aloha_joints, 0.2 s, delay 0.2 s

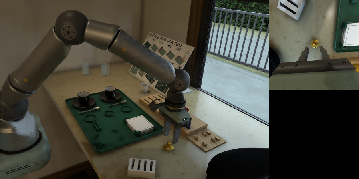R joints 40 36 8 86 -6 58 -30, 518 -329 55, 0 0 -100, 1 100 0, 40. Torso joints 521. Base. Camera 39 -835 566, 48 77 -43, 86 -51 3
[0.694, 0.633, 0.136, 1.496, -0.096, 1.019, -0.522, 0.36, 0.521, 0.000, 0.000, 0.000]

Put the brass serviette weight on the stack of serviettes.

[0.694, 0.643, 0.136, 1.516, -0.099, 0.988, -0.527, 0.36, 0.521, 0.000, 0.000, 0.000]
